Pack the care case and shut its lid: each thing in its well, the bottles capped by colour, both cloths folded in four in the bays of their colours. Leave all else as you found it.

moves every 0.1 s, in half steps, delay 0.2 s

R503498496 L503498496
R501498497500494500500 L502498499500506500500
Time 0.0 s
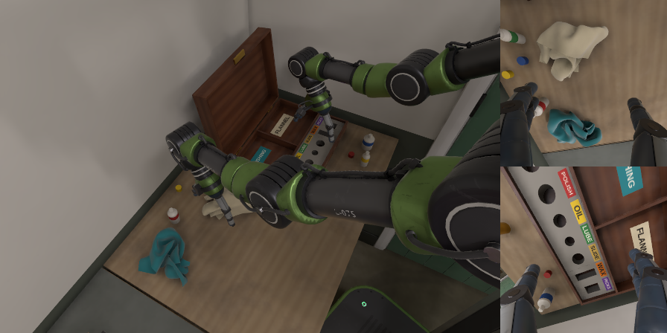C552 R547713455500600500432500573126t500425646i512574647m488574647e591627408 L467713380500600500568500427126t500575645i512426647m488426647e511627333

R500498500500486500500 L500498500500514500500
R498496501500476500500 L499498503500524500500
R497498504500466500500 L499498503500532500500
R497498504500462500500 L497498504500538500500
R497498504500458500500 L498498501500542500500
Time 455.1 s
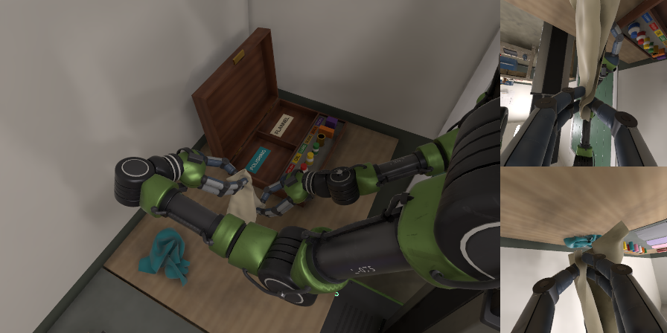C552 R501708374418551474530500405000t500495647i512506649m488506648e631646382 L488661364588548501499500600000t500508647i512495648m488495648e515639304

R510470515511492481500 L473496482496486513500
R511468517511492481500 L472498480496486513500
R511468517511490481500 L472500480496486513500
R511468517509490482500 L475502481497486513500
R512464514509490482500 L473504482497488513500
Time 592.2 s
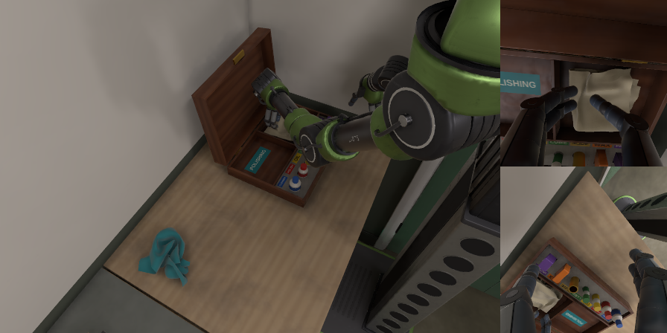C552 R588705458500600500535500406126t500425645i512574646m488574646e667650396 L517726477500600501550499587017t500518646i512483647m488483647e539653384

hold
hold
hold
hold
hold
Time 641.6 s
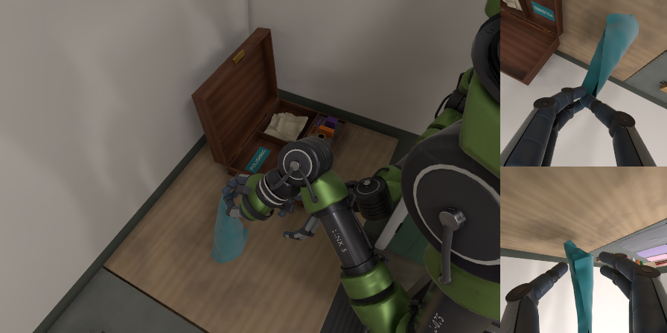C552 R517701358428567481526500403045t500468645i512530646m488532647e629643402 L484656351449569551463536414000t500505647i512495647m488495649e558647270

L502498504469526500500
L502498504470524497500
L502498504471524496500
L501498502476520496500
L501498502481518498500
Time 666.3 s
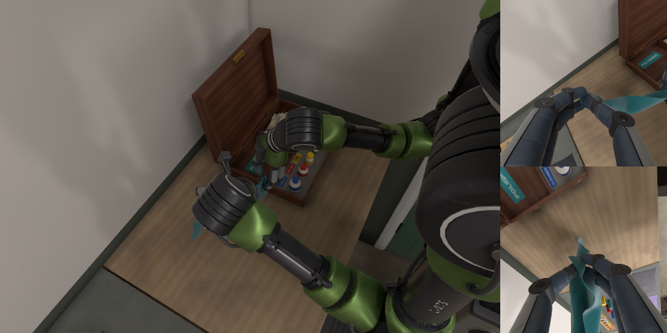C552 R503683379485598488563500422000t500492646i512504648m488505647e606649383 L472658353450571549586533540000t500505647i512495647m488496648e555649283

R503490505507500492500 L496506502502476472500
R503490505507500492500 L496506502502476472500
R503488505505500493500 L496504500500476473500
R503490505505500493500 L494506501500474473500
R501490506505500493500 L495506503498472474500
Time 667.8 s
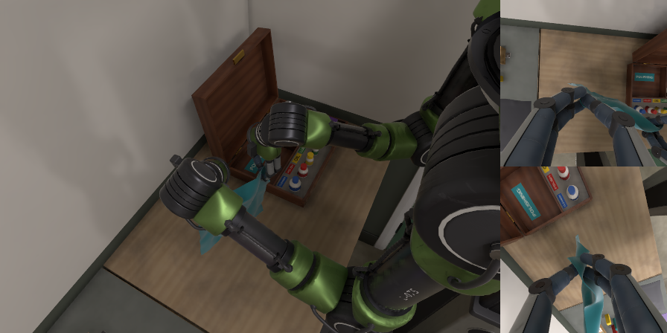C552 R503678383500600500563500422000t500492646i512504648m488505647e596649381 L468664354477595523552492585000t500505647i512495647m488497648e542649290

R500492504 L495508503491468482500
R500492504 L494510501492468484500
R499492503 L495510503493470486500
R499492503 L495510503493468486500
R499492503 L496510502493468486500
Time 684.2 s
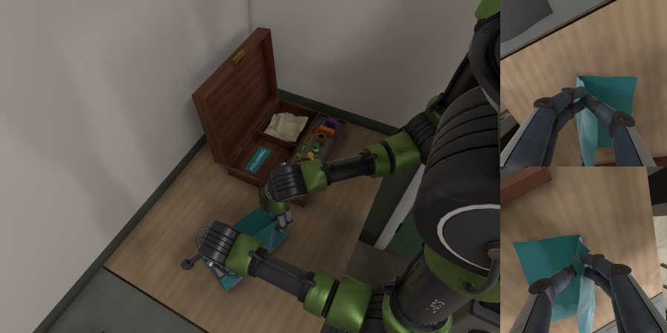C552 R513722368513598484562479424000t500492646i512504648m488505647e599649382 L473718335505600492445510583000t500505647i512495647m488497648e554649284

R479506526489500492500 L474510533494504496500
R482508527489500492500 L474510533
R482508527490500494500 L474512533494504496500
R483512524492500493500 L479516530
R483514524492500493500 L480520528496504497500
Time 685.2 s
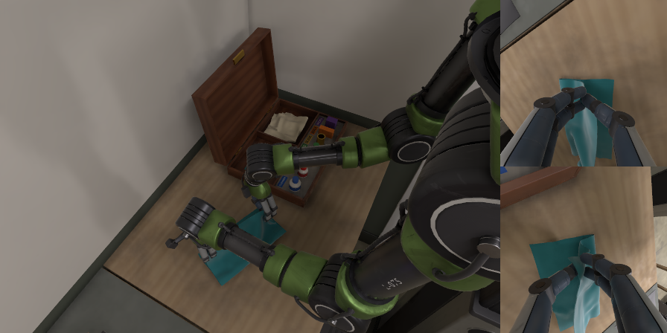C552 R504727379525592469558461429000t500492646i512504648m488505647e584647383 L462725349510598483450520584000t500505647i512495647m488497648e535647296

R486522521493500495500 L481526525496502497500
R487522518493500495500 L484528521496502497500
R487524518493500495500 L483528520496502497500
R490524516493500495500 L487528518496502497500
R489520514493500495500 L488524517497502499500
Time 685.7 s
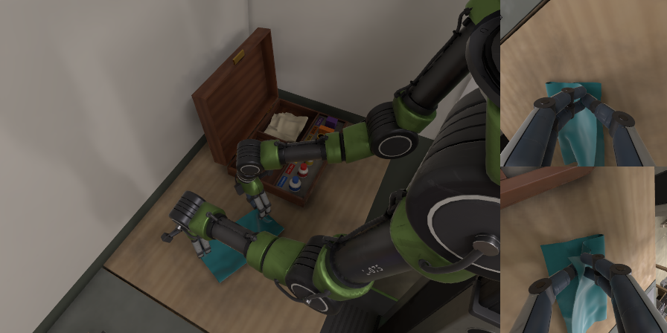C552 R501731384529589464556454431000t500492646i512504648m488505647e575645385 L458730354512597479452524585000t500505647i512495647m488497648e526645303

R493514513494500496500 L491520513497502499500
R495510507 L494512510
L498506505
R501500502500500500500
hold
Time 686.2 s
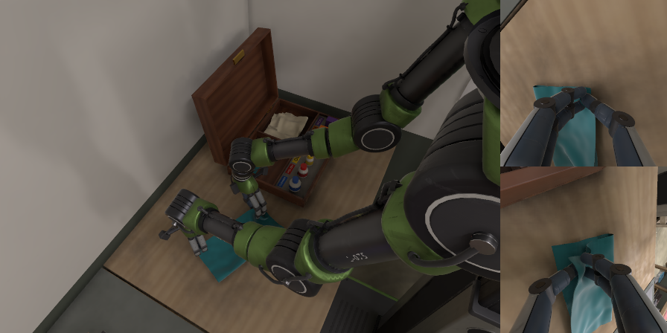C552 R498736387533585459554447434000t500492646i512504648m488505647e567642387 L454736358513596476454527585000t500505647i512495647m488497648e518641309

hold
hold
hold
hold
hold
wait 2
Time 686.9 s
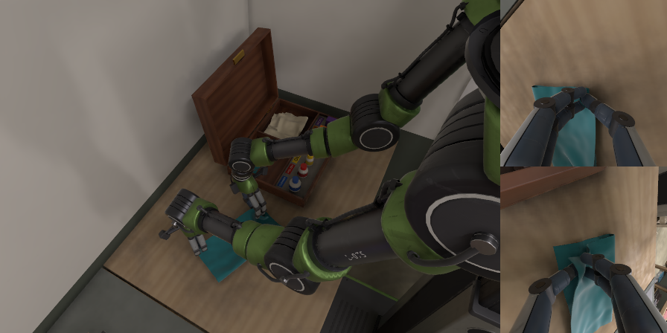C552 R498736387533585459554447434000t500492646i512504648m488505647e566641388 L454736358513596476454527585000t500505647i512495647m488497648e518641309

hold
hold
hold
hold
hold
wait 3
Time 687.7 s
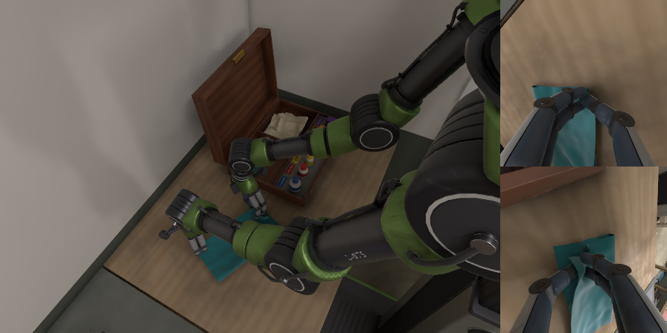C552 R498736387533585459554447434000t500492646i512504648m488505647e566641388 L454736358513596476454527585000t500505647i512495647m488497648e518641309

hold
hold
hold
hold
hold
R502496499
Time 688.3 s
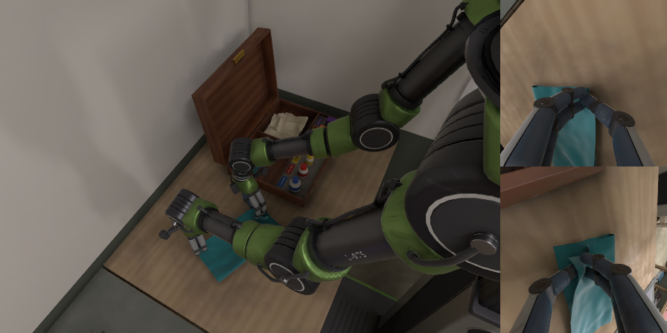C552 R498736387533585459554447434000t500492646i512504648m488505647e566641388 L454736358513596476454527585000t500505647i512495647m488497648e518641309

R502494499t500507497i500494497m500497498 L502496499t500497498i500501499m500503498
R500492500t500498498i500504498m500505499 Lt500506499i500493500m500494499
R501494502t500489499i500514499m500513500 L501496502t500514499i500487500m500485499
R496494506t500487500i500516499m500515500 L499496503t500515500i500486500m500484499
R494494510t500489501m500511501 L496494506t500511500i500490500
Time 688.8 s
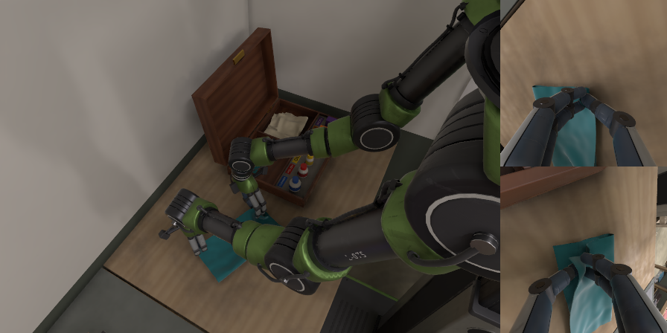C552 R498736387533585459554447434000t500492645i512505647m488505646e567641388 L454736358513596476454527585000t500506646i512494647m488496647e518641309

R488494517 L494492510
R484494521t500498500i500502500 L489488514
R480488528 L487480518
R479478529 L486472521
R480464528 L487460518
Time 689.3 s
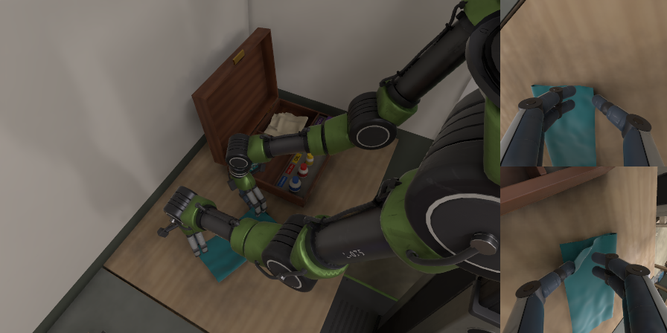C552 R497735389533585459554447434023t500479646i512520646m488519647e564640389 L453735359513596476454527585023t500521646i512481647m488480646e516640311

R483452524 L489446514
R487438518500500500500 L495434507
R492432511 L501430502
R497434504 L504438496
R502444499 L505448493
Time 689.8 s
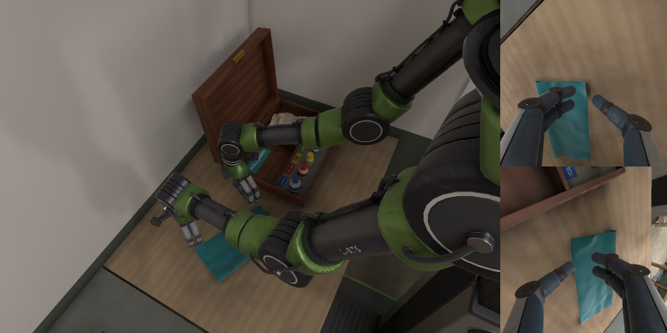C552 R492728395533585459554447434024t500479645i512520646m488520647e562639391 L450728363513596476454527585024t500521646i512480647m488480646e516640312

R505464497 L505468493
R503482496 L503484496
hold
hold
hold
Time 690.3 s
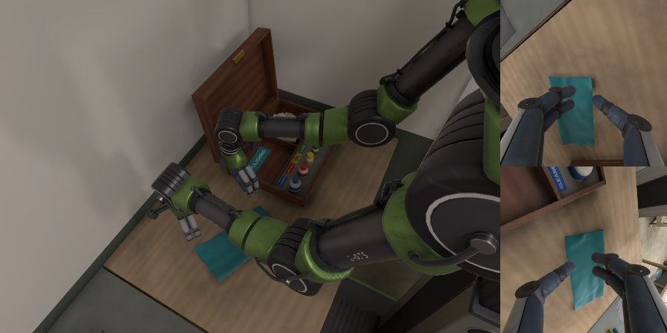C552 R491717396533585459554447434024t500479645i512520646m488520647e565641390 L451716362513596476454527585024t500521646i512480647m488480646e519641309

hold
R515490499504502504500t500496500i500504500m500505500 L512498501503508501500t500504500i500496500m500496500
R529480499511504508500t500488500i500513500m500513500 L521496503505514502500t500512500i500488500m500488500
R546470497518504513500t500480500i500520500m500520500 L533496504510524502500i500488500m500488500
R555464499521506516500t500475500i500525500m500525500 L540494504513530503500
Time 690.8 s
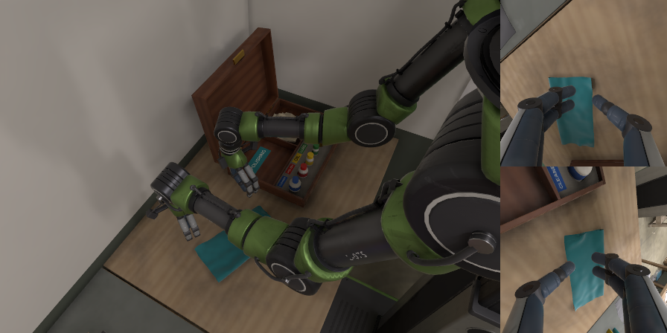C552 R491716396533585459554448434026t500478645i512521646m488521647e566641390 L450716363513596476455527585026t500522646i512479647m488479646e519641309

R562460498524506517500t500473500i500527500m500527500 L543496505514532502500
R564460497524506517500t500476500i500525500m500525500 L543496505514534502500
R564460497526506516500m500516499 L541498506514534502500t500501500
R564460497526506516500 L539498507514534502500
R562460498525508519500 L541498506514534502500
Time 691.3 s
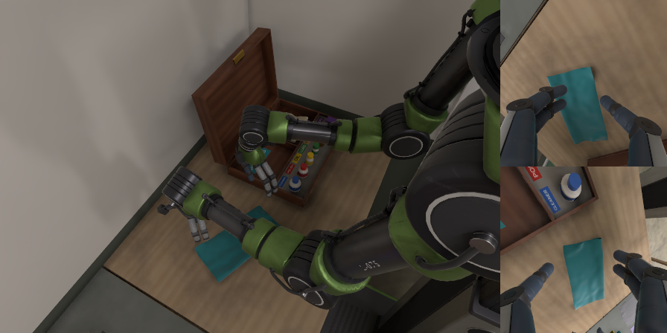C552 R502709396521594472556465425095t500443646i512555647m488555648e586647385 L458716364507598483474518595048t500533646i512468647m488467647e526645304

R564460497524508517500 L541496506514534502500
R565462501521508516500 L543496505514534502500
R569464504520506513500 L540498504514534502500
R572466509516508510500 L538502504512534501500
R572468513513508509500 L535506503510534502500
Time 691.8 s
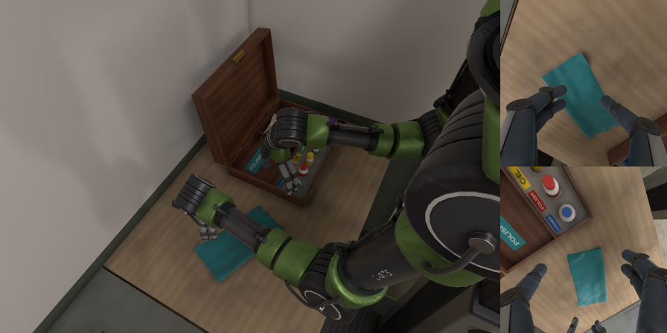C552 R515700396507599490555488417110t500436646i512563647m488563647e607649382 L467715366502600492499508600049t500534646i512467647m488467647e533647299

R573470517510508506500 L533510504507536501500
R577472520506508504500 L530514503504536500500
R580474522504510503500 L529518499500536500500
R582476526503510501500 L526520498500536500500
R583478528502510499500 L524522499498536501500
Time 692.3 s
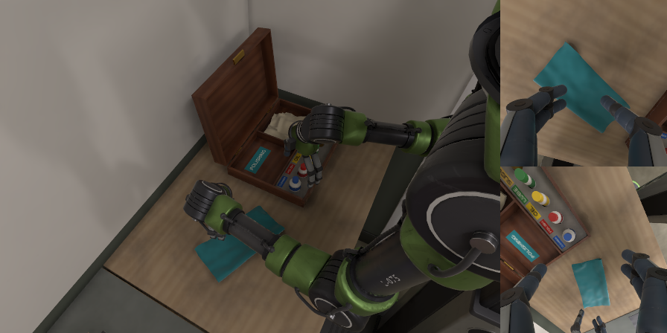C552 R531694399500600499550499413110t500436646i512563647m488563647e625646382 L474717367499600499525501597049t500534646i512467647m488467647e536648297

R582478526502510499500 L526522498498536501500
R582476526500510500500 L524522499498536501500
R583476528500510500500 L527522500498536501500
R583476528500510500500 L525522501498536501500
R582476526502510499500 L524524499498536501500
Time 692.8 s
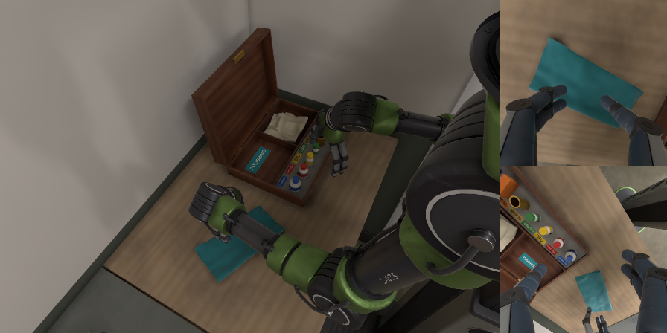C552 R548689405499600500543500410110t500436646i512563647m488563647e641640377 L479722366498600498551502586049t500534646i512467647m488467647e535647298

R576478522502510499500 L521522498498534501500
R567480518502508499500 L521520496498530501500
R552486514500506500500 L517514498498524501500
R539488512500504500500 L513510498500518500500
hold
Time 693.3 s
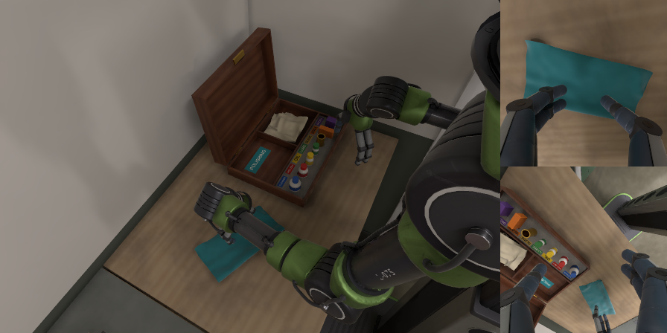C552 R565684411499600500537500407110t500436646i512563647m488563647e652633364 L484727367497600497571504570049t500534646i512467647m488467647e534647300

hold
hold
hold
R502500499 L501506497
L502516495
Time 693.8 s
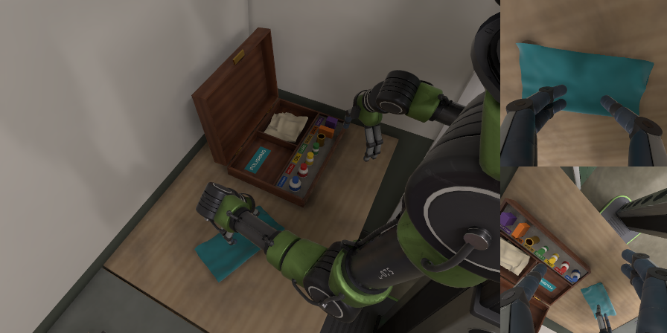C552 R570682412499600500535500406110t500436646i512563647m488563647e653630357 L485728366497600498577504564049t500534646i512467647m488467647e534647300

L502524495
L501528497
L500530500
L500530500
L502526499
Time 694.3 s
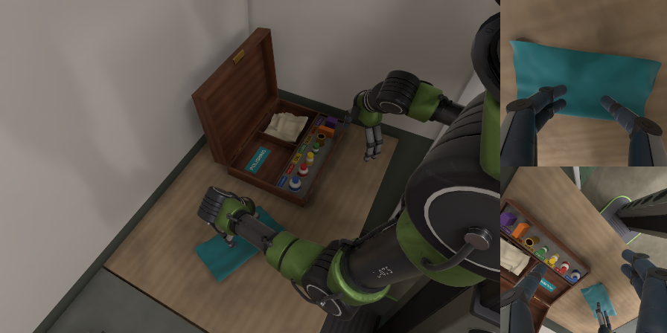C552 R570682412499600500535500406110t500436646i512563647m488563647e653630357 L485733366497600498577504564049t500534646i512467647m488467647e533647301

L502520499
L502514499
L502510499
hold
hold
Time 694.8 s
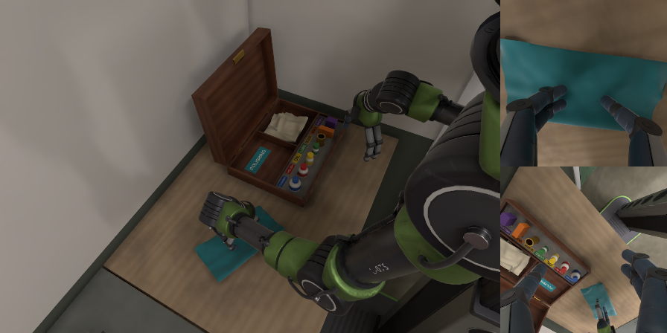C552 R570682412499600500535500406110t500436646i512563647m488563647e653630357 L485738366497600498577504564049t500534646i512467647m488467647e531646303

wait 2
L500502500
L500504500
L500506500
L501506497
L501508497
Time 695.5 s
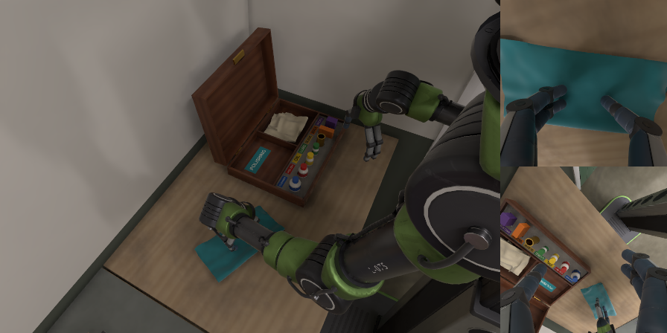C552 R570682412499600500535500406110t500436646i512563647m488563647e653630357 L485739366497600498577504564049t500534646i512467647m488467647e531646303

L501508497
L502508499
hold
L501506497498500501500
hold
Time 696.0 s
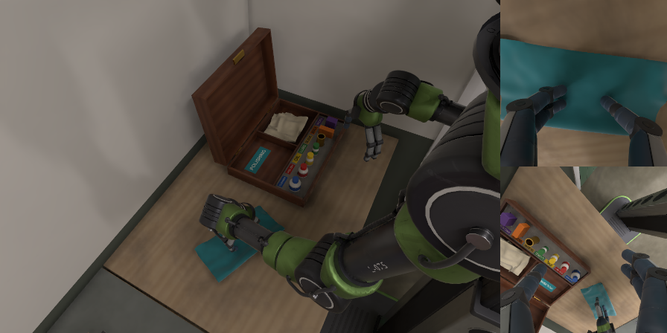C552 R570682412499600500535500406110t500436646i512563647m488563647e653630357 L485740366497600498577504564049t500533645i512467647m488467647e530645304

hold
Lt500496500i500505499m500504500
Lm500505500
Lt500495500i500505500m500505500
Lt500496500i500504500m500505500
Lt500496500i500504500m500505500
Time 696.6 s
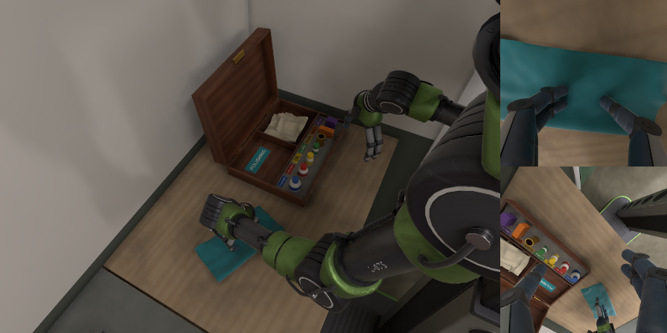C552 R570682412499600500535500406110t500436646i512563647m488563647e653630357 L486740366497600498577503564046t500532645i512470647m488469647e530645304

Lt500496500i500505500m500505500
Li500505500m500505500
Lt500496501i500504500m500505500
Li500505500m500505500
Lt500496500i500505500m500505500
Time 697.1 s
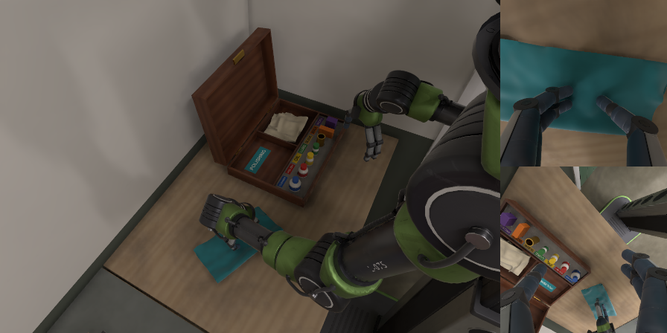C552 R570682412499600500535500406110t500436646i512563647m488563647e653630357 L485740366497600498577503564034t500527645i512476646m488476647e530645304

Lt500495500m500505500
Li500505500m500505500
Lt500496500i500505500m500505500
L501506497t500497501m500505500
Lt500497501i500505500m500505500
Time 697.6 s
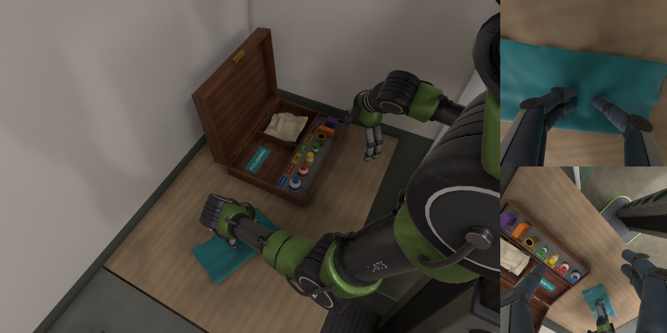C552 R570682412499600500535500406110t500436646i512563647m488563647e653630357 L485740366497600498577504564021t500521645i512483646m488484647e530645304

Lt500497501i500505500m500505500
Lt500496500i500505500m500505500
Lt500496500i500505500m500505500
Lt500496500i500505500m500506500
L502506495t500501501i500506500m500506500
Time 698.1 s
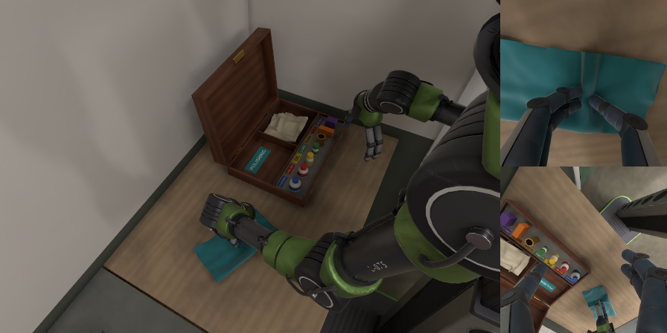C552 R570682412499600500535500406110t500436646i512563647m488563647e653630357 L485740367497600498577504564009t500516645i512489647m488490647e530645304

Li500506500m500506500
Lt500502500i500506499
Lt500497499i500502498m500503498
Lt500492497i500504497m500505497
Lt500490497i500505497m500506497
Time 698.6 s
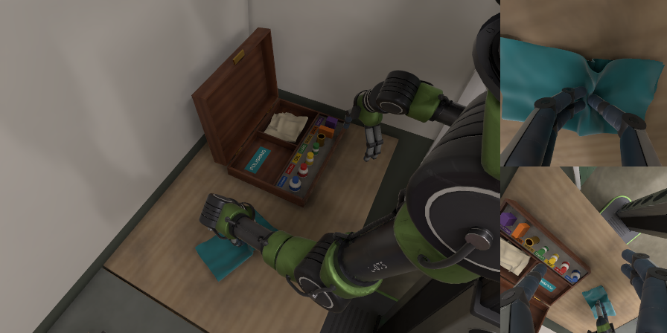C552 R570682412499600500535500406110t500436646i512563647m488563647e653630357 L485740366497600498577504564001t500515645i512497647m488497647e530645304

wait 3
L503502496
L503500496
hold
L501500497
hold
hold
L502496499t500495498i500503499m500504498
L502492499t500504500i500491501m500491500
L498488496t500515501i500478501m500478500
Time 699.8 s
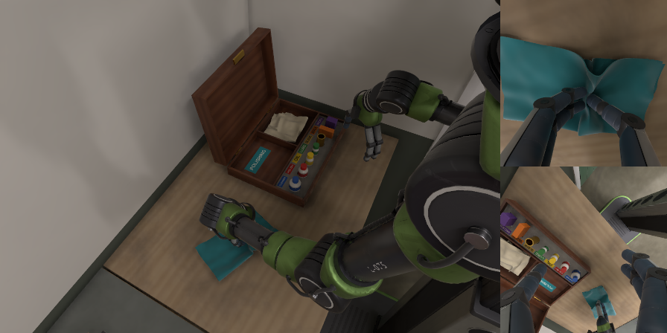C552 R570682412499600500535500406110t500436646i512563647m488563647e653630357 L485740366497600497577504564000t500513645i512496646m488496647e530646304

L496484496t500519501i500475500m500476500
L494482492502500499500i500481500m500480500
L493480490503502496500
L491482491
L493486495
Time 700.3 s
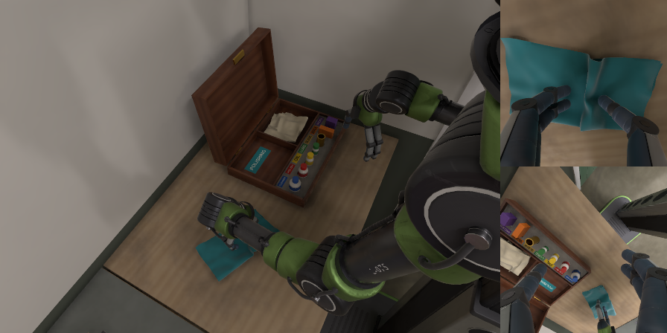C552 R570682412499600500535500406110t500436646i512563647m488563647e653630357 L485737365497600498577504564042t500531646i512472647m488472647e531646302

L496490497
hold
hold
hold
L502504499502500499500t500496500i500503500m500504500
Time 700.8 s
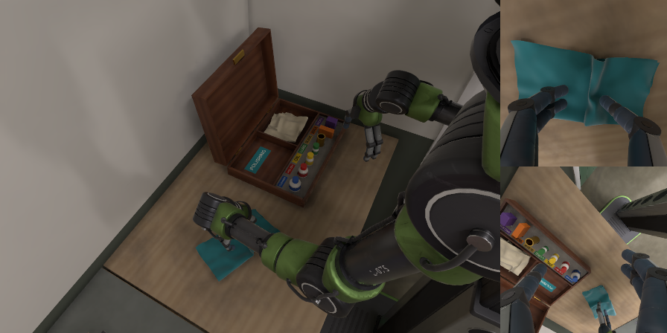C552 R570682412499600500535500406110t500436646i512563647m488563647e653630357 L483735365498600499577502563046t500533646i512470647m488469647e531646302

L502508499t500496499i500503499m500503499
L502512499t500497500i500503500m500503500
L501514497t500497499i500503499m500503499
L501516497t500499500i500500501m500501500
L501514497i500499500
L502512499i500499500
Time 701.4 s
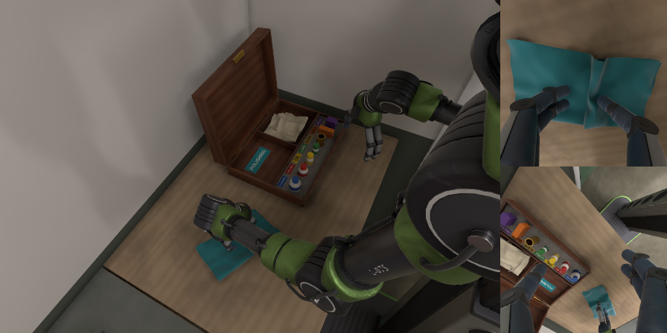C552 R570682412499600500535500406110t500436646i512563647m488563647e653630357 L484737365499600499577501563039t500529645i512473646m488472647e530646302

L502510499
L502506499
hold
hold
hold
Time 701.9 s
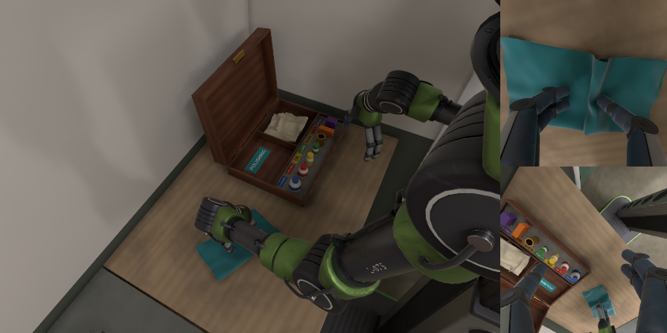C552 R570682412499600500535500406110t500436646i512563647m488563647e653630357 L484739364499600499577501563039t500528645i512472647m488473646e529645303

L501500497
L501504497
L502506499
L500506500
L500508500
hold
L501504497t500501501
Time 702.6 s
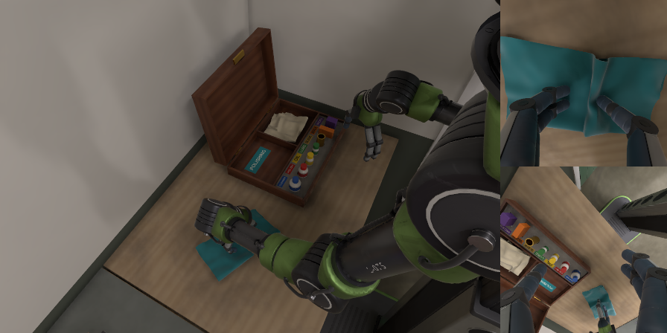C552 R570682412499600500535500406110t500436646i512563647m488563647e653630357 L484740364499600499577501563038t500528645i512472646m488472646e529645303

hold
Lt500502501i500501500
L501506497
hold
hold
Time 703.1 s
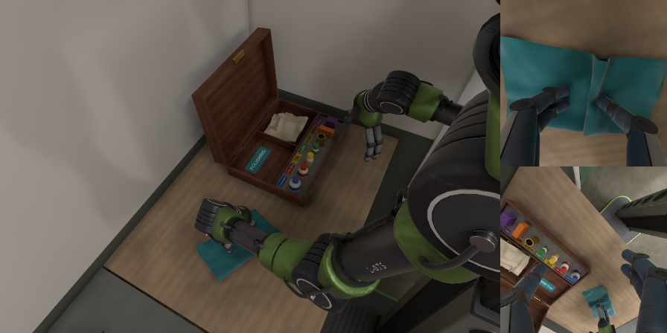C552 R570682412499600500535500406110t500436646i512563647m488563647e653630357 L484740364499600500577501563038t500528645i512472646m488473646e529645303

hold
L502506499501500497500
L501508497t500502501
L501506497501500497500
hold
L502506499i500499501
Lm500499501
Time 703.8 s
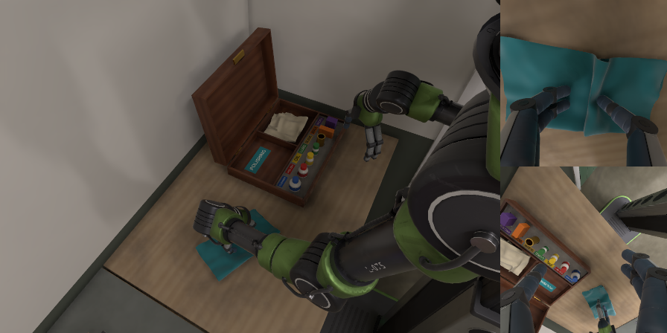C552 R570682412499600500535500406110t500436646i512563647m488563647e653630357 L483740364501600500577499563038t500528646i512473646m488473646e528645304

hold
Lt500502500
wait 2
Lt500495500i500505500m500505500
hold
L504504498t500495500i500505500m500505500
L504504498t500495500i500505500m500505500
Lt500495500i500505500m500505500
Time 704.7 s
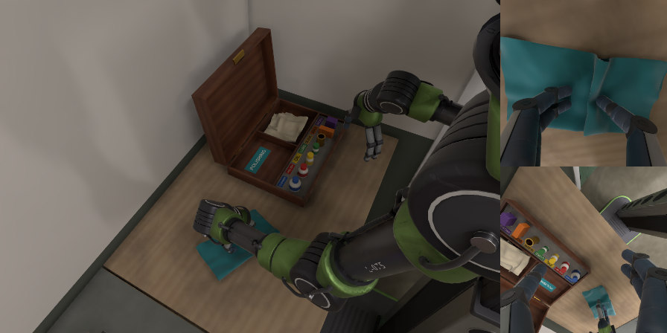C552 R570682412499600500535500406110t500436646i512563647m488563647e653630357 L483740364500600500577500564035t500527646i512475647m488475646e528645304

L504506498t500495500i500505500
Lt500495500i500504500m500504500
Lt500495500i500504500m500504500
Lt500496500i500504500m500504500
Lt500496500i500504500m500504500
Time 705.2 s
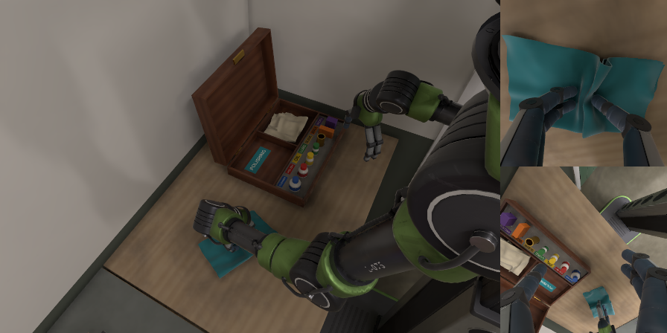C552 R570682412499600500535500406110t500436646i512563647m488563647e653630357 L483740365501600500577499564020t500520645i512483646m488482646e528645304

Lt500496500i500504500m500504500
Lt500496500i500504500m500504500
Lt500496500i500504500m500504500
Lt500496500i500504500m500504500
L501506497t500501500i500504500m500504500
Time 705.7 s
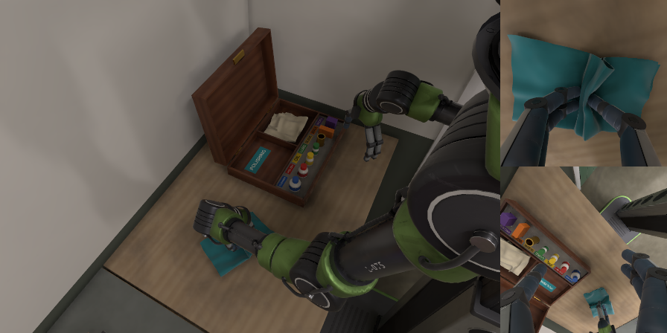C552 R570682412499600500535500406110t500436646i512563647m488563647e653630357 L484740365501600500577499564008t500514645i512488646m488488646e528645304

Lt500501500i500505500m500505500
Li500505500m500505500
L504506498i500505500m500505500
Li500506500m500506500
Li500506500m500506500
L504506498i500506499m500506499
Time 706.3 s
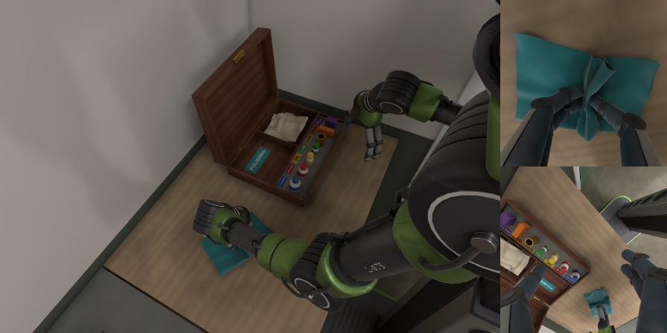C552 R570682412499600500535500406110t500436646i512563647m488563647e653630357 L483740364500600500577499564006t500516646i512493647m488492647e528645304

Lt500496499i500503499m500503499
Lt500492497i500505497m500505497
Lt500489496i500507496m500507496
L504504498i500507497m500507497
L504500498
L504496498
L504492498
